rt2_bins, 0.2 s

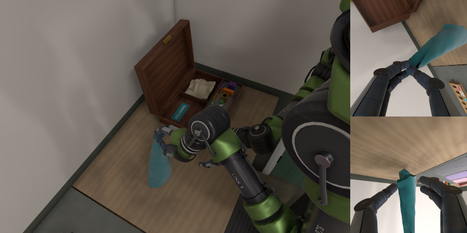R 328 35 173, 53 52 -67, -70 71 0, 45, tips 0 -32 145, 12 30 146, -12 32 147. L 432 130 353, 80 -22 -57, -35 60 -72, 0, tips 0 6 147, 12 -5 147, -12 -5 149. Base. Camera 173 450 983, 32 -52 -79, -87 -49 -3

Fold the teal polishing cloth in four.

0 128 128 128 128 128 128 164 128 128 128 128 128 128 128 128 128 128 127 128 146 128 115 255 128 128 128 128 128 128 128 128 128 128 128 128
